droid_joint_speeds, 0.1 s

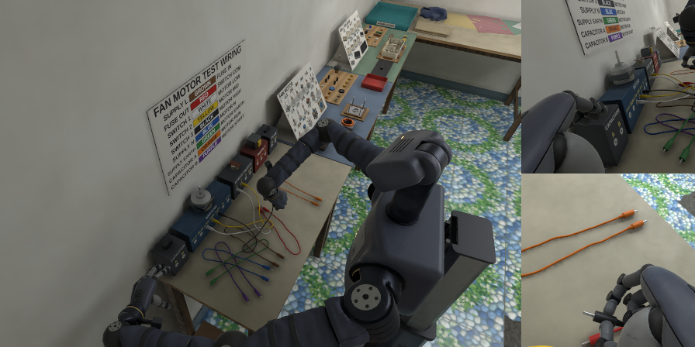R joints 81 42 -109 101 -109 94 46, 483 -293 62, 48 -21 -85, -82 -46 -34, 1, tips 18 35 107, 21 55 108, 7 46 63, -10 43 56, -22 42 51. L joints 64 32 -56 28 132 -85 -75, 637 244 153, -16 -58 -80, -44 76 -47, 96, tips 15 12 123, 21 -106 124, 4 -106 125, -13 -107 122, -28 -104 102. Torso joints 732. Camera 187 613 1166, 25 -66 -70, -93 -37 1

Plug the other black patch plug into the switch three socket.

[0.09, 0.18, -0.11, -0.01, -0.26, -0.31, -0.72, 1.00, 0.000, 0.000, 0.000, 0.000, 0.000, 0.000, 0.000, 0.000, 0.000, 0.000, 0.000, 0.000, 0.000, 0.000, 0.000, 0.00, -0.01, 0.00, -0.02, 0.00, 0.00, -0.01, 0.00, 0.000, 0.000, 0.000, 0.000, 0.000, 0.000, 0.000, 0.000, 0.000, 0.000, 0.000, 0.000, 0.000, 0.000, 0.000, 0.006]
